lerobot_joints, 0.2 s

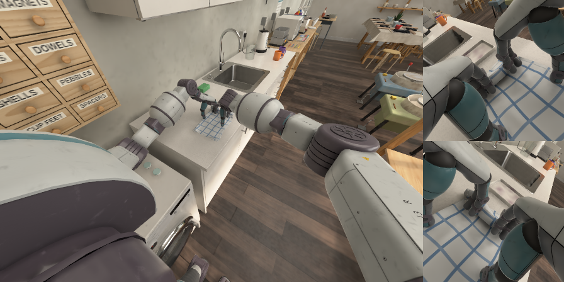R joints 85 -9 -96 60 -134 56 -112, 751 362 941, 0 8 -100, 96 30 3, 70, tips 21 13 153, 30 103 155, 6 103 155. L joints 37 40 -6 82 55 -71 -16, 748 473 939, 0 -8 -100, -96 28 -2, 70, tips 21 -13 153, 30 -103 154, 6 -103 154. Torso joints 556. Head 33 49. Camera 111 43 1534, 55 36 -75, 54 -84 0
{"right_j1.pos": 85.2, "right_j2.pos": -8.6, "right_j3.pos": -96.4, "right_j4.pos": 59.7, "right_j5.pos": -134.4, "right_j6.pos": 56.1, "right_j7.pos": -112.2, "right_grip.pos": 59, "right_thumb_x.pos": 20.9, "right_thumb_y.pos": 13.1, "right_thumb_z.pos": 153.3, "right_index_x.pos": 29.9, "right_index_y.pos": 103.1, "right_index_z.pos": 154.8, "right_middle_x.pos": 5.7, "right_middle_y.pos": 103.3, "right_middle_z.pos": 154.5, "left_j1.pos": 36.6, "left_j2.pos": 40.1, "left_j3.pos": -6.2, "left_j4.pos": 81.9, "left_j5.pos": 55.0, "left_j6.pos": -71.0, "left_j7.pos": -15.9, "left_grip.pos": 59, "left_thumb_x.pos": 21.1, "left_thumb_y.pos": -13.1, "left_thumb_z.pos": 153.3, "left_index_x.pos": 29.6, "left_index_y.pos": -103.2, "left_index_z.pos": 154.5, "left_middle_x.pos": 5.8, "left_middle_y.pos": -103.3, "left_middle_z.pos": 154.3, "t1.pos": 556.1, "pan.pos": 33.0, "tilt.pos": 48.6}

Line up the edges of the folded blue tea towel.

{"right_j1.pos": 85.1, "right_j2.pos": -9.2, "right_j3.pos": -96.4, "right_j4.pos": 57.9, "right_j5.pos": -133.9, "right_j6.pos": 55.3, "right_j7.pos": -113.0, "right_grip.pos": 59, "right_thumb_x.pos": 21.1, "right_thumb_y.pos": 12.8, "right_thumb_z.pos": 153.3, "right_index_x.pos": 29.9, "right_index_y.pos": 102.8, "right_index_z.pos": 154.8, "right_middle_x.pos": 5.8, "right_middle_y.pos": 103.0, "right_middle_z.pos": 154.5, "left_j1.pos": 38.1, "left_j2.pos": 39.5, "left_j3.pos": -6.8, "left_j4.pos": 80.0, "left_j5.pos": 54.7, "left_j6.pos": -70.6, "left_j7.pos": -16.7, "left_grip.pos": 59, "left_thumb_x.pos": 21.2, "left_thumb_y.pos": -12.8, "left_thumb_z.pos": 153.3, "left_index_x.pos": 29.5, "left_index_y.pos": -103.4, "left_index_z.pos": 154.5, "left_middle_x.pos": 5.8, "left_middle_y.pos": -103.5, "left_middle_z.pos": 154.3, "t1.pos": 556.2, "pan.pos": 33.0, "tilt.pos": 48.6}
